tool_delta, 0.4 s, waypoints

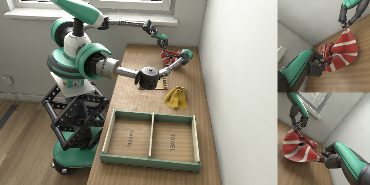R 319 878 1354, 16 88 45, 30 -48 83, 0, tips 16 53 119, 24 58 126, 3 53 124, -12 51 122, -27 53 110. L 180 882 1513, 8 100 2, -98 8 -18, 0, tips 12 -52 119, 24 -54 125, 3 -60 126, -13 -52 122, -28 -53 109. Base. Camera 975, 0 66 75, 100 0 0

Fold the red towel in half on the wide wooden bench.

R510509448502496507501t504525484i496477489m501492496r500500500l499501500 L494517446508499493500t508477485i496518490m501513494r500499500l500499500 B500500501
